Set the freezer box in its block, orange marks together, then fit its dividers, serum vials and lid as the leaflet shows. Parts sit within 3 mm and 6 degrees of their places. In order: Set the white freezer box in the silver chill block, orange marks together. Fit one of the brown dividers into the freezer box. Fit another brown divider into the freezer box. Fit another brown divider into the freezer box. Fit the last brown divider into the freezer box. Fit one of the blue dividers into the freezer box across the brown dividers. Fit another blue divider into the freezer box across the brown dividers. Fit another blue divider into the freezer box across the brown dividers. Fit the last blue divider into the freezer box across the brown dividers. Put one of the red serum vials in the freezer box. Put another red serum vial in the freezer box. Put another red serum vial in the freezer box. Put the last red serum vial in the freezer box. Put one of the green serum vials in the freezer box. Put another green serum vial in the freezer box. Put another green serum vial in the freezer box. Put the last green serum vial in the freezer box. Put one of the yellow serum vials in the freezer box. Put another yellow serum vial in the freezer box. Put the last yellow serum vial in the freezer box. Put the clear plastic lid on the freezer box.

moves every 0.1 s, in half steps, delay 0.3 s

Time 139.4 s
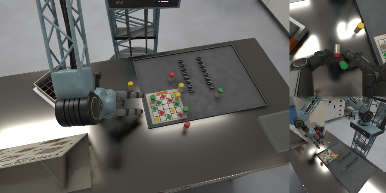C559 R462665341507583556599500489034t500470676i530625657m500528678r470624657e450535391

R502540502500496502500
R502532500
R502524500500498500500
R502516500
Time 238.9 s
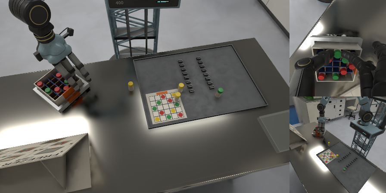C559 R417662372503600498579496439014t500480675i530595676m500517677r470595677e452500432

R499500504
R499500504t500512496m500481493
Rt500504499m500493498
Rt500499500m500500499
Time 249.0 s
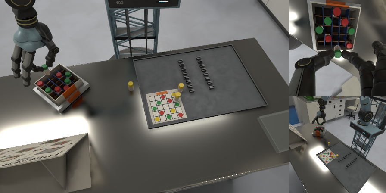C559 R399651371489598485441481422014t500481675i530595676m500518677r470594677e462496435

R504508499
R504512499
R502512500
R500512500
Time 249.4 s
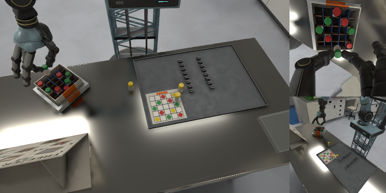C559 R399651371488598484441481422014t500481675i530595676m500518677r470594677e462496435

R498512500
R498512502
R498510502
R498510500
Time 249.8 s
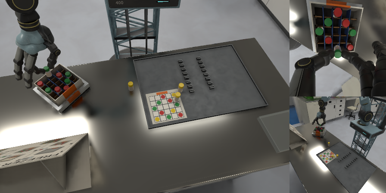C559 R400654371488598485441481422014t500481675i530595676m500518677r470594677e461497433

R498510500
R500508502
R503506506
R503506504504500497500
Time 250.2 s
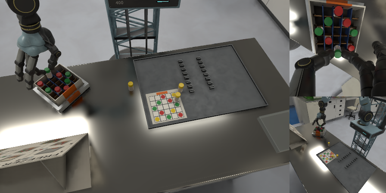C559 R399656371488598484441481422014t500481675i530595676m500518677r470594677e460498432

R497506496509500493500
R495506491513500490500
R492508489514500488500
R495508493515500490500e498524462
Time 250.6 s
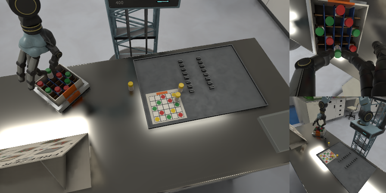C559 R399658372489598485440482422014t500481675i530595676m500518677r470594677e459499431

R497510496
R502510498
R498510500
R498512500
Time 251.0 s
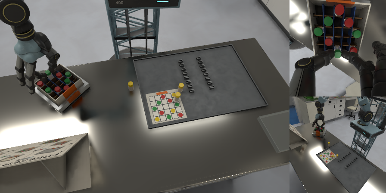C559 R398659370497600495439494421014t500481675i530595676m500518677r470594677e458503424

R500512498
R500508500
R500504500
hold
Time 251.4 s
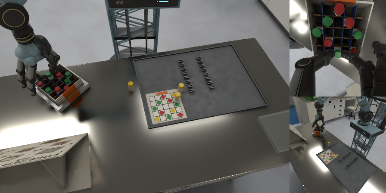C559 R398662370497600497440496420014t500481675i530595676m500518677r470594677e458505421

hold
hold
R502500500
Rt500514494m500479491
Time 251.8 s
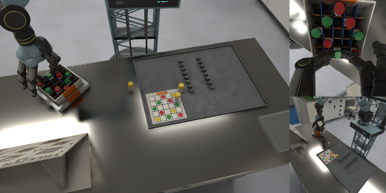C559 R398663370497600496440495420014t500481675i530595676m500518677r470594677e457505421

Rt500505499m500492498
R500500500t500499500m500500501
Rm500500499
Rt500499499m500500499
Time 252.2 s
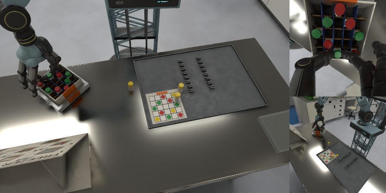C559 R399663370497600496440495420014t500480675i530595676m500518677r470594677e457505421

Rm500500499
Rt500497500m500502500
Rt500497500m500503500
Rt500497500
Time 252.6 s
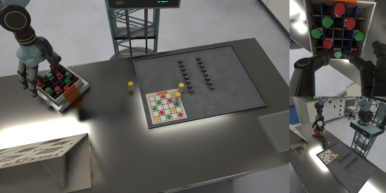C559 R399663370497600496440495420018t500478675i530595676m500520677r470594677e457505421

Ri500511494m500502500r500511494
R500496500t500497501i500517491m500502501r500519490
R500474500t500496501i500523486m500503501r500523486
R506450499r500516489
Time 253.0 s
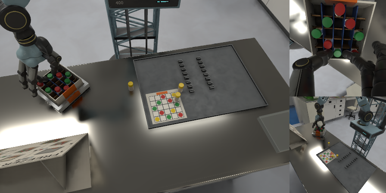C559 R399663370497600496440495420023t500476675i530595676m500523677r470595676e457505421

R538438496502500498500i500511491m500502500
R576444492i500508493r500505495
R614472488m500501500r500504496
R636500489502500500500
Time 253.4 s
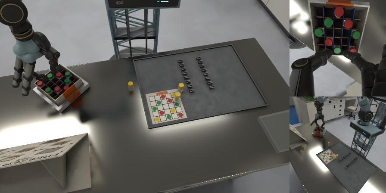C559 R400656370497600496439495421029t500472676i530618663m500525678r470616665e459503424

R642508488r500505496
R640504486504500497500
R636504487
R632510488r500505496
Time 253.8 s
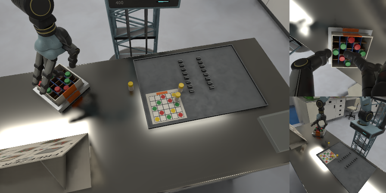C559 R425652367498600497439496421031t500472676i530624658m500526678r470615665e471497431

R629508486502500498500r500505496
R629506486r500505496
R616508488502498498500r500504496
R596514491e542508494
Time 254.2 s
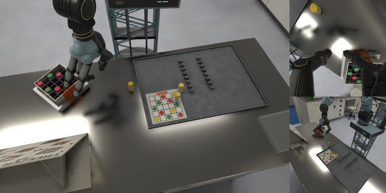C559 R454653365498600498439498421031t500472676i530624657m500526678r470620662e484495434

R568520493502500498500e532510487
R544524495e520512483
R522522499e508508485
R508516501e502506490
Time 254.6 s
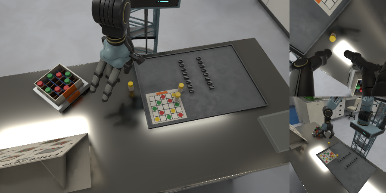C559 R477655363499600500440499420031t500472676i530624657m500526678r470624658e494496434

R502508502e499502494
R500502500500500498500e498500498
R500500500
hold
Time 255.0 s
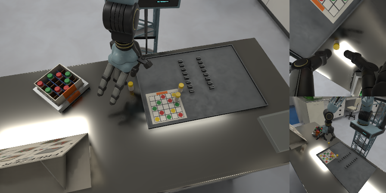C559 R481659362499600500439500421031t500472676i530624657m500526678r470624657e497498431

R500504500
R502518502
R507532503
R508538501
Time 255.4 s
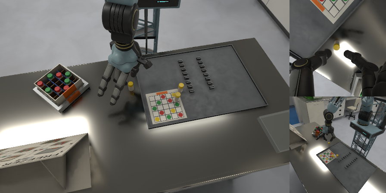C559 R481660362500600500439500421031t500472676i530624657m500526678r470624657e497498431

R504534501
R502526500
R500516500
hold
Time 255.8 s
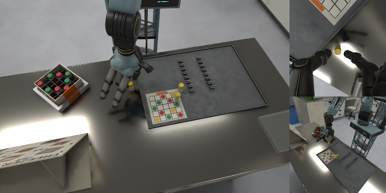C559 R483666363500600500439500421031t500472676i530624657m500526678r470624657e498500426

Rt500501500m500498500
Rt500505500m500495500
Rm500495500
Rm500495500
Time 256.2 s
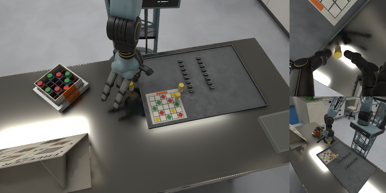C559 R483669363500600500439500421031t500472676i530624657m500526678r470624657e498502423

R500500500t500505500m500495500
Rm500496500
Rt500503499m500495498
Rt500509496i500495504m500483493r500495504
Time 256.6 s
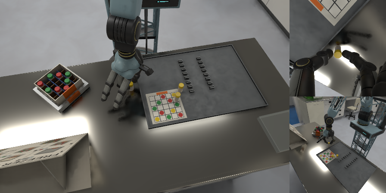C559 R483669363500600500439500421021t500476676i530624657m500521678r470624657e498502423

R500496500t500516493i500493506m500473487r500493506
R500476500t500517493i500492506m500473488r500492506
R498450500t500517493i500492506r500492506
R490422500498500500500i500492506r500492506
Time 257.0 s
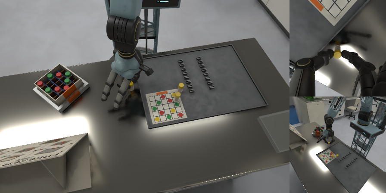C559 R483669363500600500439500421015t500479675i530622659m500518677r470622659e498502423

R471408498496500501500i500492505r500492505
R431430501494500501500i500492505r500492505
R391466503492500499500i500492505r500492505
R373492502492500499500t500516494i500492505r500492505
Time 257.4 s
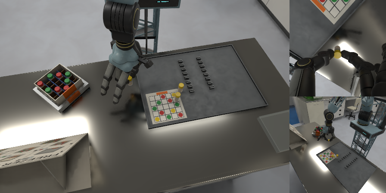C559 R481657363500600498439499421014t500480675i530612667m500517677r470613666e497498431

R373498502490500500500i500492505r500492504
R379498505490500502500i500492504r500491504e456502493
R382498506490500502500e458502492
R383498504490500502500e456506491
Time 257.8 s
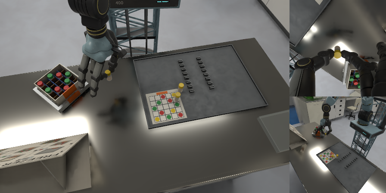C559 R459650362501600492439494421014t500480675i530603673m500517677r470603672e487493439

R379498503490502500500i500497501m500475489r500498502e465510481
R379498503490502500500e468514475
R381494500490500502500e455512481
R385490500490500502500t500515494e446510490
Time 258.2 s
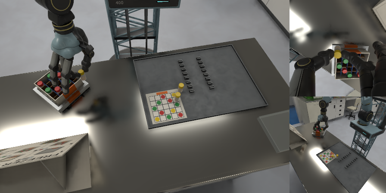C559 R433649363501599485440489421014t500480675i530596676m500517677r470596675e477494437

R405494501492500501500m500476489
R433502500494500501500
R457508499494502501500
R472514502
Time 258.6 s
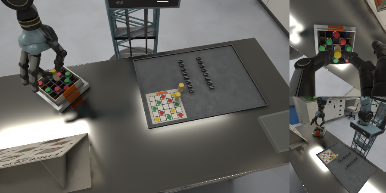C559 R408648363501598479439484422014t500480675i530594676m500517677r470595677e467496433

R488516500
R498512498
R500506500
R500502502498500500500
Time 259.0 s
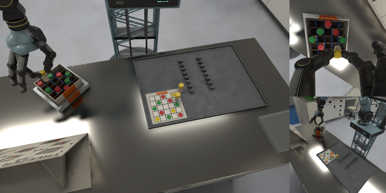C559 R399650363501597476439482423014t500480675i530594676m500517677r470595677e460498431

R500500500
hold
hold
hold
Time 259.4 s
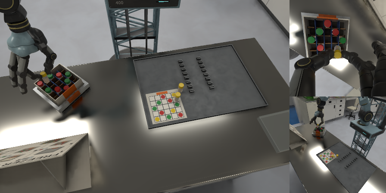C559 R399652363501597475439481423014t500480675i530594676m500517677r470595677e459499430

R502504502
R504508501502500500500
R502510502
R502510500
R500512502
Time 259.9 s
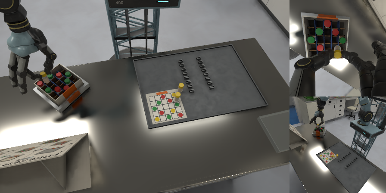C559 R399652363501597475439481423014t500480675i530594676m500517677r470595677e459499430

R500512502
R500510500
R500510500
R500508500
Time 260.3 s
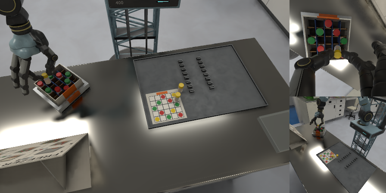C559 R400654363501597476439481423014t500480675i530594676m500517677r470595677e458500429

R500508502
R499506506
R497506509
R499506506504500499500
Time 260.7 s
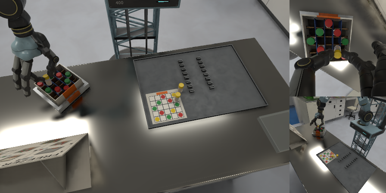C559 R400656363501597476439482423014t500480675i530594676m500517677r470595677e457501427

R502506498512500500500
R502506490519498503500
R502506488521498503500
R502504488521500503500
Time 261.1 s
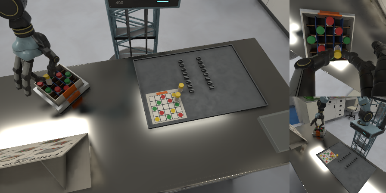C559 R399658364501597477439482423014t500480675i530594676m500517677r470595677e457501427

R500504488521502503500
R500508490517500503500
R501510496
R500512500
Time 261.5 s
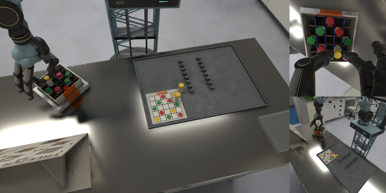C559 R400659362500600490439492421014t500480675i530594676m500517677r470595677e463506418

R500510502
R500510500
R500508500
hold
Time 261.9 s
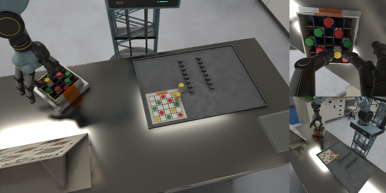C559 R400661361498600498440497420014t500480675i530594676m500517677r470595677e466510412

hold
hold
R500500498
Rt500511496m500481492
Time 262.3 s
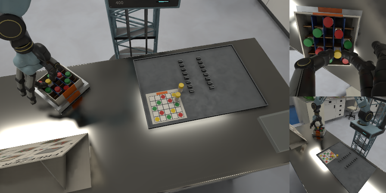C559 R400663361498600498440497420014t500480675i530594676m500517677r470595677e466510411

R500500498t500504499m500493498
Rt500499500m500501500
hold
Rt500499500
Rt500499500m500500499
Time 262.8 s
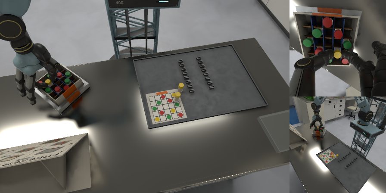C559 R400663361498600498440497420015t500479675i530594676m500518678r470595677e465510411

Rt500497500m500502500
Rt500496500m500504500
Rm500503500
Ri500513494m500503500r500512493
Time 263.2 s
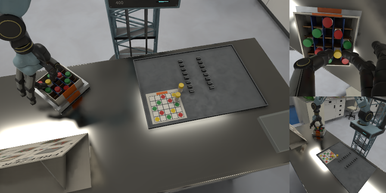C559 R400663361498600498440497420019t500477675i530594676m500520678r470595677e465510411

R500498500i500520489m500502500r500517491
R500478500t500498500i500520489m500504500r500517490
R506458499500502500500i500515490r500516489
R534442497500506500500t500498500i500512491r500512491
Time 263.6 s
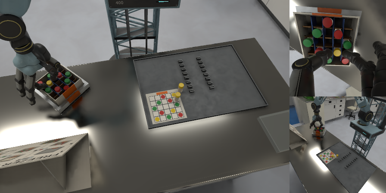C559 R400663361498600498440497420025t500474675i530601674m500523678r470600674e465510411

R568442493502510500500i500508493r500511491e562468535
R602464490502514500500i500505495e574474531
R622490491502518500500i500504497e575482525
R628504490502520500500i500503497r500504496e574488519
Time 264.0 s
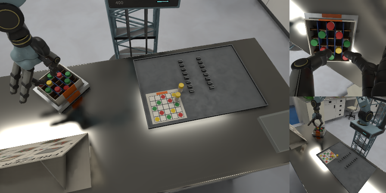C559 R404653360498600497437497422031t500472675i530621661m500526678r470620661e469506416

R630502488502520498500i500505496e572490519
R629498484500520498500i500502498e570492521
R629498484500520498500
R629498484502518498500
